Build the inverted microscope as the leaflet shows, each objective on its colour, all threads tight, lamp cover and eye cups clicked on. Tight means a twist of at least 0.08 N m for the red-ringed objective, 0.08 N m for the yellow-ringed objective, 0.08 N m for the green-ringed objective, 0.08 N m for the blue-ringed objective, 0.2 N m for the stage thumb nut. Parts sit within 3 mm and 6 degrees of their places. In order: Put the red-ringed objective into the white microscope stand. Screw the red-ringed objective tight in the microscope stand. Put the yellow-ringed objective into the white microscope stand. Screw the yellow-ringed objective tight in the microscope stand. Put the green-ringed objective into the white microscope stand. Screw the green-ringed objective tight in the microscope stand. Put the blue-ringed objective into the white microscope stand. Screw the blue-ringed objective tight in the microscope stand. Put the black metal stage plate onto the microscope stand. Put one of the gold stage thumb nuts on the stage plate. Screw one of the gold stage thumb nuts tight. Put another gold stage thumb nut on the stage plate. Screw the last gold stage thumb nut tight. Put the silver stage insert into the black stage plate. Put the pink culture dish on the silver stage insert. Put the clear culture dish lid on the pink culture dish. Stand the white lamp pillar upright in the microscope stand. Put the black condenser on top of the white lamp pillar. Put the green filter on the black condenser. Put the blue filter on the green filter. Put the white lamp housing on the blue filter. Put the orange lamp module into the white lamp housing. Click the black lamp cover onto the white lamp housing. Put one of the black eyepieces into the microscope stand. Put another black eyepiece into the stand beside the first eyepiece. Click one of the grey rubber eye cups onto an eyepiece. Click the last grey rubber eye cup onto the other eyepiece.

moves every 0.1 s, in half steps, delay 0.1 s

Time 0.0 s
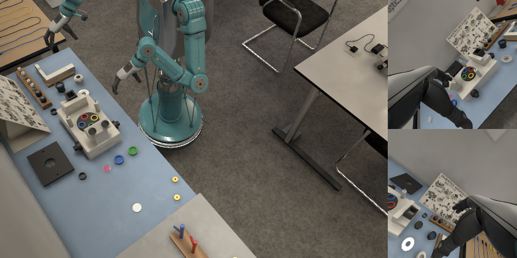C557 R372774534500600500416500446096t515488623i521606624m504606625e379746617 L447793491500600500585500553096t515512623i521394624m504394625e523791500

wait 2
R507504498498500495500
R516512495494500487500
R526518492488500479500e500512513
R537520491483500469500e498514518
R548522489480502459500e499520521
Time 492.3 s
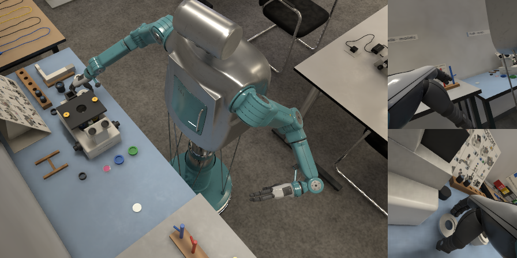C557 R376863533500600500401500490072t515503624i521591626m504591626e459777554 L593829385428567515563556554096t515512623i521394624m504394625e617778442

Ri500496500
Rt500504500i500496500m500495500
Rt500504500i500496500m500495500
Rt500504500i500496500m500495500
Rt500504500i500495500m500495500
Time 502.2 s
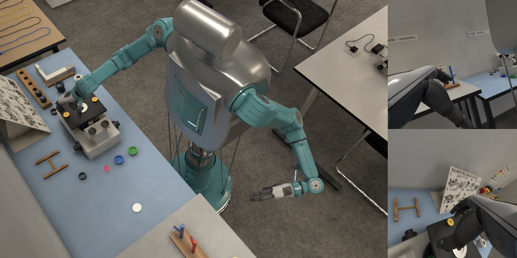C557 R386809456498600492403500523068t515505625i521588626m504589625e440782515 L593829385428567515563556554096t515512623i521394624m504394625e617778442

R515514395502484501500e493498422
R527528402502486501500e504502432
R542544415501486503500e518512447
R556556430499484502500
R568566449500484500500
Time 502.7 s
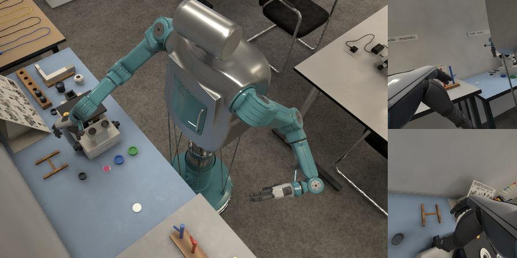C557 R392816430499600494400499510068t515505625i521588626m504589625e442784498 L593829385428567515563556554096t515512623i521394624m504394625e617778442

R572570463502486501500
R575572473502486501500
R579574478500486500500
R580574487500488500500
R578572493502488501500e537522510
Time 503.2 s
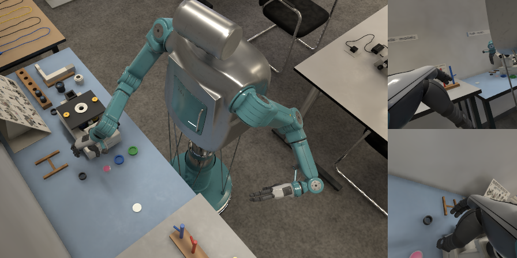C557 R412835422499600495400499496068t515505625i521588626m504589625e453792497 L593829385428567515563556554096t515512623i521394624m504394625e617778442

R566560497502490501500
R551546500500492500500
R529528501
hold
hold
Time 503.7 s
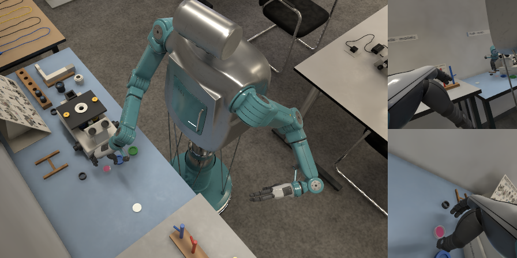C557 R425847421499600496401498490068t515505625i521588626m504589625e459795499 L593829385428567515563556554096t515512623i521394624m504394625e617778442

hold
hold
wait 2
R495516502503500499500t500503500i500497500m500496500
R490532505505500498500t500504500m500495500
R488538504i500496500m500495500
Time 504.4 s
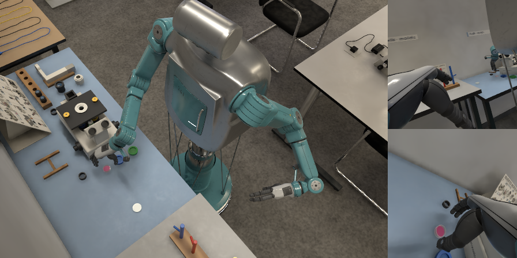C557 R425849422500600497401499490066t515506625i521587626m504587625e459794498 L593829385428567515563556554096t515512623i521394624m504394625e617778442

R490536503504500499500t500504500i500496500m500495500
R495534502t500503500i500496500m500496500
R497532501t500503500i500496500
R497532501t500499500i500500499m500499500
R497528501500500500500t500504500i500498500m500498500
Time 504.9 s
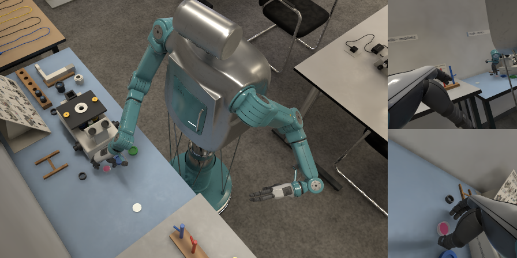C557 R423858423500600500401500490055t515511625i521581626m504581626e460795496 L593829385428567515563556554096t515512623i521394624m504394625e617778442

R500522500t500501500i500499500m500499500
R500516500t500503499i500497500
Rt500508499i500494499m500498499
R499504502t500501500i501500500m500501500
Ri500502500m500501500
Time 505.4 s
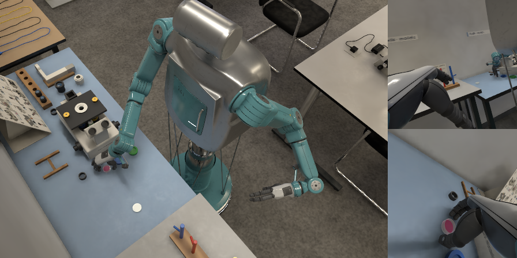C557 R423863423500600500401500490050t516514624i521579625m504579625e461795495 L593829385428567515563556554096t515512623i521394624m504394625e617778442

hold
hold
Rt500505500i500495500m500495500
hold
R501500503m500495500
Rt500504500i500495500m500495500
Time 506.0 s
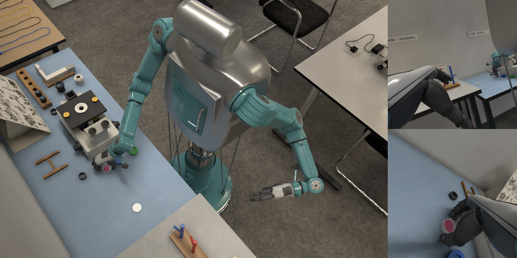C557 R423863423500600500401500490043t516518625i521576625m504576625e461795495 L593829385428567515563556554096t515512623i521394624m504394625e617778442

R500500500t500504500i500495500m500495500
Rt500504500m500495500
Rt500504500i500496500m500495500
Rt499504500i500496500m500495500
Rt499505500i500496500m500495500
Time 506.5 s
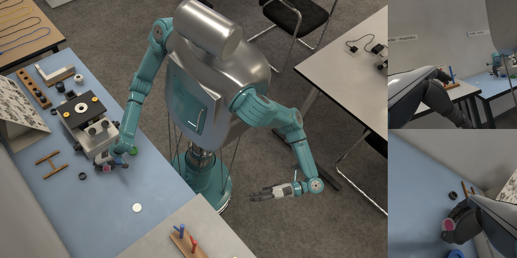C557 R423863423500600500401500490031t516523625i521570625m504569625e461795495 L593829385428567515563556554096t515512623i521394624m504394625e617778442

Rt499500500i500495500m500499500
Rt500504499i500499500m500499499
Rt501508498i500497499m500498499
Rt501510498
Rt501510498i500495499m500496499
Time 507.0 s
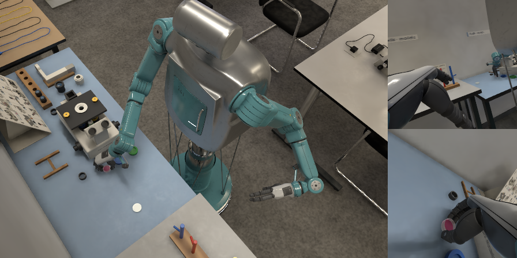C557 R423863423500600500401500490029t515524624i521568625m504568625e461795495 L593829385428567515563556554096t515512623i521394624m504394625e617778442

Rt501509498
hold
R500498500
R500486500
R498474499
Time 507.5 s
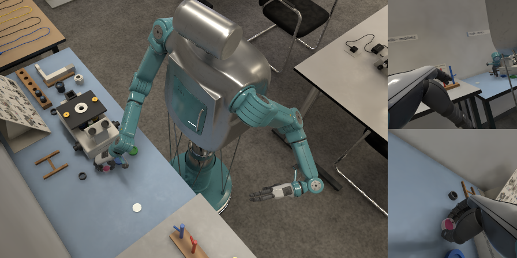C557 R423863423500600500401500490028t516525624i522568626m504568625e461795496 L593829385428567515563556554096t515512623i521394624m504394625e617778442

R491462497500502500500e482492502
R479452495500504500500
R457438490500508500500
R440428490500510500500
R431422498501512498500
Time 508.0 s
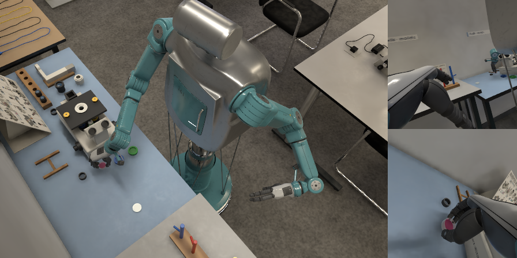C557 R416850421500600500400500494028t516525624i522568626m504568625e455792494 L593829385428567515563556554096t515512623i521394624m504394625e617778442

R427420511501514498500
R426418523502514501500
R431416534502514501500
R438420546500514500500e458474524
R441424560500516500500
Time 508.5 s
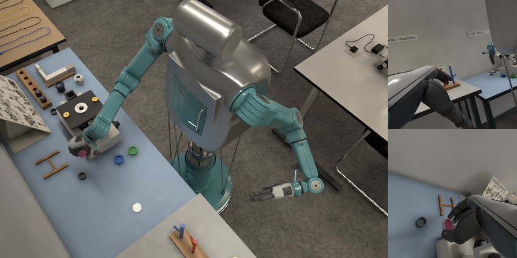C557 R398828427501600500400501506028t516525624i522568626m504568625e444785496 L593829385428567515563556554096t515512623i521394624m504394625e617778442

R447432575500516500500
R454440586500516500500
R467454597502514501500
R478468602502514501500
R488486608500514500500t500507499e500492587
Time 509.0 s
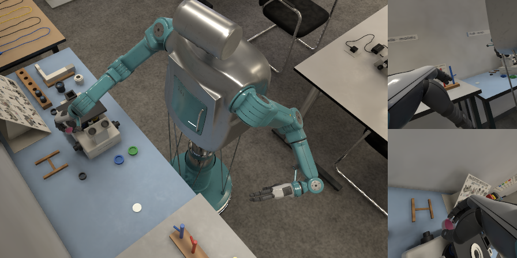C557 R386812449500600500402500520028t516525624i522568626m504568625e439782512 L593829385428567515563556554096t515512623i521394624m504394625e617778442

R499502609500514500500
R510518607500514500500
R517530599501512498500
R520536577503510499500
R519534551502508501500
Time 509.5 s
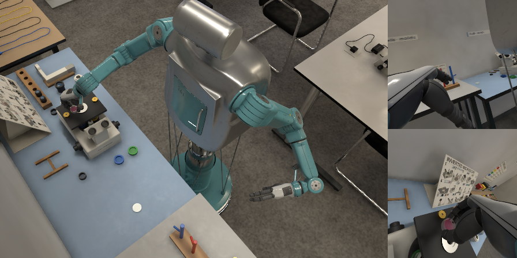C557 R387815477500600499405501532028t516524625i522568626m504567625e445781534 L593829385428567515563556554096t515512623i521394624m504394625e617778442

R511522525
hold
R499500502
hold
hold
hold
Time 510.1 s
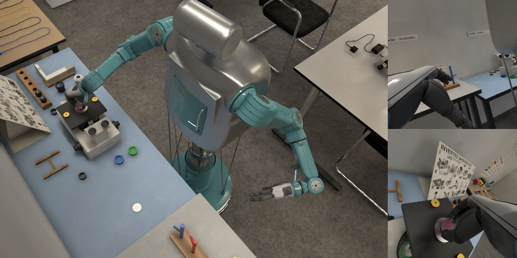C557 R389819481500600500406500534028t516524625i522568626m504567625e447781537 L593829385428567515563556554096t515512623i521394624m504394625e617778442

hold
R503502499496500501500
R504506499490500505500
R506508502487500506500
R506508502490500505500
R504506501
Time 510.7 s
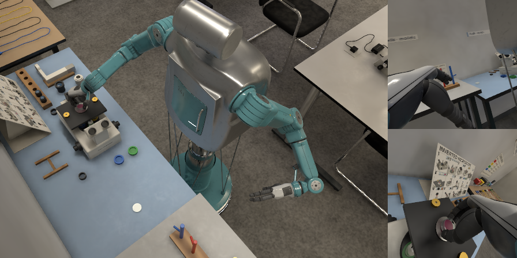C557 R390821481497600492406500534028t516524625i522568626m504567625e450781541 L593829385428567515563556554096t515512623i521394624m504394625e617778442

R502506501
R502506501503500499500
R501504498510500497500
R499504497512500496500
R499504496508500496500
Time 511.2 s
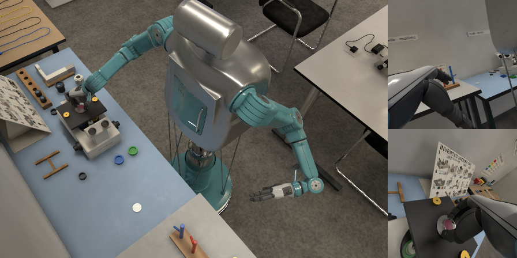C557 R391822481498600497406499534028t516524625i522568626m504567625e450782539 L593829385428567515563556554096t515512623i521394624m504394625e617778442

R501504498
hold
hold
R500500500t500508498i499495498
hold
hold
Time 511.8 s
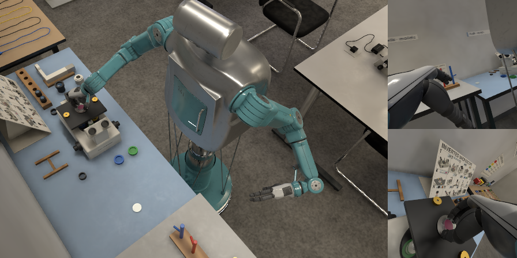C557 R391822481499600498406500534028t515525624i521568625m504567625e449782538 L593829385428567515563556554096t515512623i521394624m504394625e617778442

hold
hold
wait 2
R500496500503500499500
R498496499505500498500
R498500499507500498500
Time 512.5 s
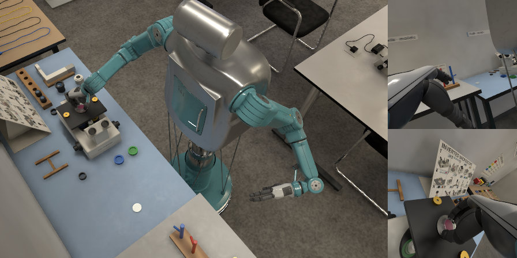C557 R391821481500600499406500534028t515524624i521568625m504567625e448782537 L593829385428567515563556554096t515512623i521394624m504394625e617778442

R499506497505500498500
R498508499503500499500
hold
R500500500
hold
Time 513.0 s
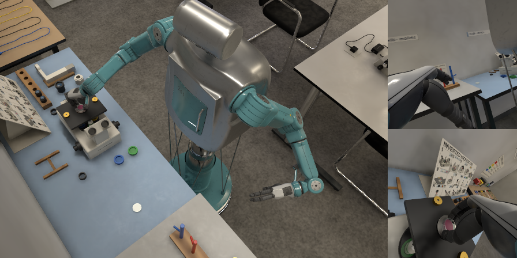C557 R390822481501600502406500534028t515524624i521568625m504567625e448782536 L593830385428567515563556554096t515512623i521394624m504394625e617778442

hold
hold
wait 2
Rt500505499i500497499m501498499
Rt500501500i500499500m500499500
Rt500499500i500501500m500501500
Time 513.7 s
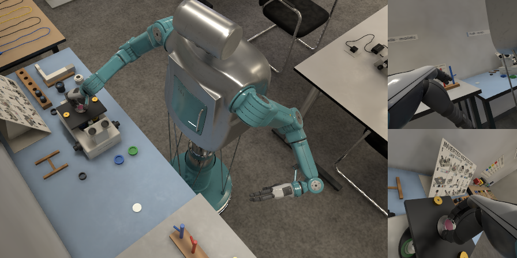C557 R390822481501600502406500534028t515524624i521568625m504567625e448782536 L593829385428567515563556554096t515512623i521394624m504394625e617778442

Rt500498500i500502500m500502500
Rt500498500i500502500m500503500
Rt500497500i500503500m500503500
Rt500494500i500507500m500508500
hold
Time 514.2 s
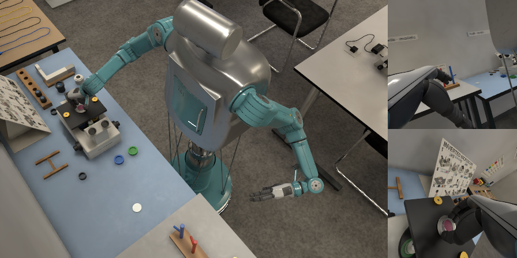C557 R390822481501600502406500534035t515521624i521571625m504571625e448782536 L593829385428567515563556554096t515512623i521394624m504394625e617778442

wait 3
Ri500501501
hold
hold
R500486500
R499470497500498500500
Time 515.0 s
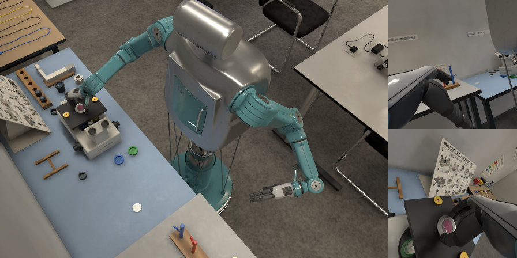C557 R390822481501600502406500534046t515516624i521578626m504577625e448782536 L593829385428567515563556554096t515512623i521394624m504394625e617778442

R494462479500494500500
R490462456498488499500
R487464428498480499500
R487466409500476500500
R494472399500474500500
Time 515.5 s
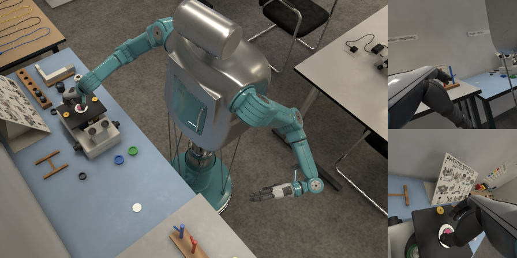C557 R388812470501600502403500523046t515516624i521578626m504577625e441781526 L593829385428567515563556554096t515512623i521394624m504394625e617778442

R501478397500472500500
R510486396498470499500
R519494396498468499500
R531504398498466499500e496498444
R543514400498466499500e501500448
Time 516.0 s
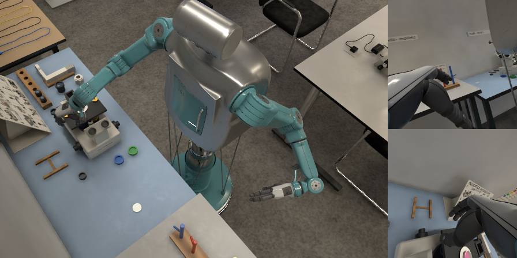C557 R390808442501600502400501496046t515516624i521578626m504577625e438780507 L593829385428567515563556554096t515512623i521394624m504394625e617778442

R553526408498466499500
R558534416498466499500
R564540425498466499500
R568546430498466499500
R571550434498466499500
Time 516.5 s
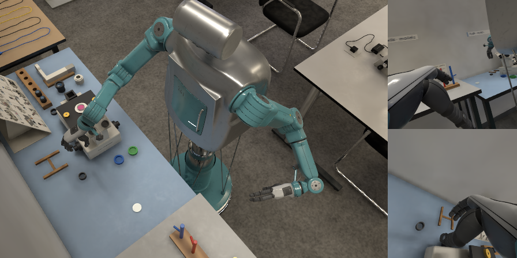C557 R405816419501600502406501465046t515516624i521578626m504577625e442784497 L593829385428567515563556554096t515512623i521394624m504394625e617778442

R574550439498466499500
R576550444498466499500e522512480
R578550446498466499500
R579550449498466499500
R583552450498466499500
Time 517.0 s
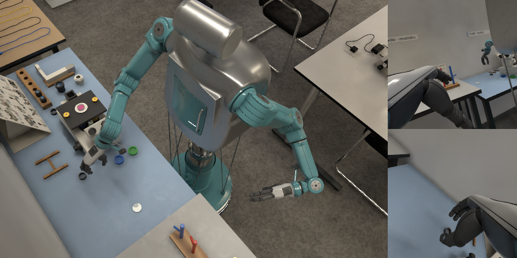C557 R425830403501600501422501438046t515516624i521578626m504577625e449787490 L593829385428567515563556554096t515512623i521394624m504394625e617778442

R582554452498468499500
R579554453500470500500
R580552451500470500500
R579552449499470497500
R578550451499472497500e531498458
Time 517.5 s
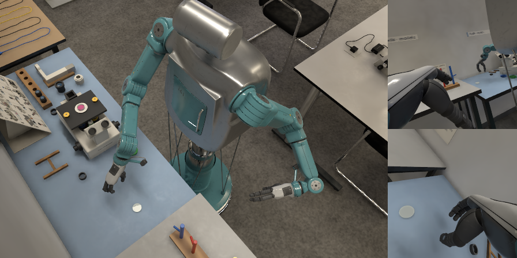C557 R447844390500600502443501418046t515516624i521578626m504577625e458790481 L593829385428567515563556554096t515512623i521394624m504394625e617778442

R575546454498476499500e530494455
R562538460498480499500e523490457
R546528469498486499500e514486465
R522514484e505490480
R508504496500498500500
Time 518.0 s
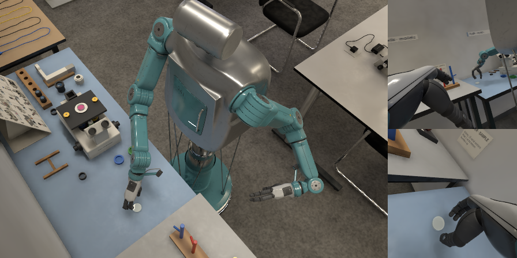C557 R463854379501600501459501409046t515516624i521578626m504577625e464787472 L593829385428567515563556554096t515512623i521394624m504394625e617778442

R500500500
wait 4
Rt500499500i499501500m500499500
Rt500493501i498508501m500490495
Rt500483501i497518500m501474479
Rt500476499i495524498m502468460
